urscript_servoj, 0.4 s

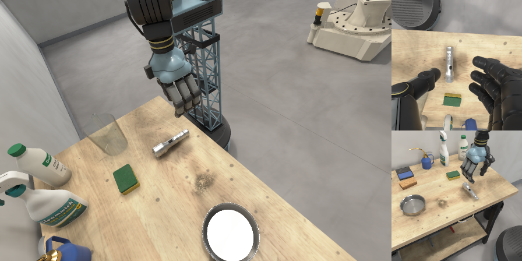R joints -60 34 0 115 0 32 -31, 361 511 212, 0 0 -100, 0 100 0, 58, tips 0 -44 175, 30 38 178, 0 38 178, -30 38 178. Torso joints 726. Camera 558 922 581, -33 -56 -76, -77 63 -13
servoj([-1.0427, 0.5869, -0.0055, 1.9986, 0.0083, 0.5571, -0.5403])
rq_move(157)
set_thumb([0.000, -0.044, 0.175])
set_index([0.030, 0.038, 0.178])
set_middle([0.000, 0.038, 0.178])
set_ring([-0.030, 0.038, 0.178])
set_torso([0.726])

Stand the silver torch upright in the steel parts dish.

servoj([-0.9916, 0.6541, -0.0011, 2.0079, -0.0012, 0.4791, -0.5788])
rq_move(155)
set_thumb([0.000, -0.043, 0.176])
set_index([0.030, 0.040, 0.178])
set_middle([0.000, 0.040, 0.178])
set_ring([-0.030, 0.040, 0.178])
